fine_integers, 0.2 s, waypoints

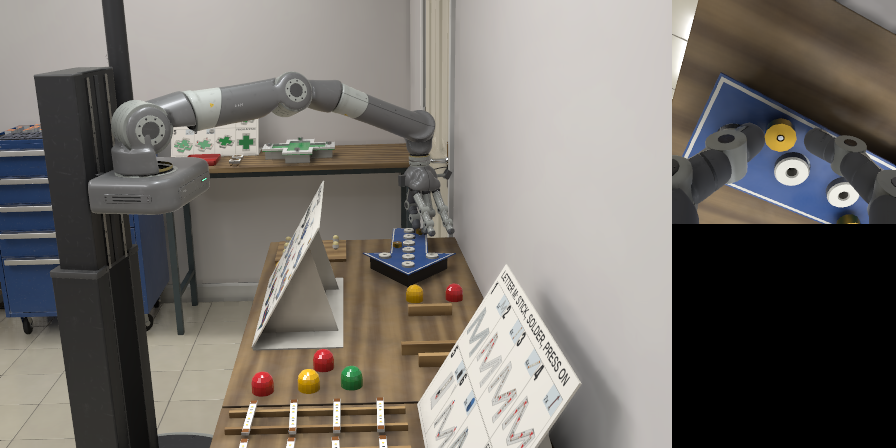R 672 454 73, 2 -3 -100, 54 -84 3, 30, tips 0 -27 175, 30 120 161, 0 26 178, -30 124 157. Base. Camera 873 -1678 700, -20 94 -28, 98 20 -3
67157,45368,7309,29866,8734,181,3011,0,-2726,17548,3034,12016,16106,0,2615,17783,-3034,12387,15717,0,0,0

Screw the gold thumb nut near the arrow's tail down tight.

66943,45413,7068,28360,12828,74,3164,0,-2878,17595,3034,12348,15789,0,2534,17765,-3034,12426,15673,64,3,2
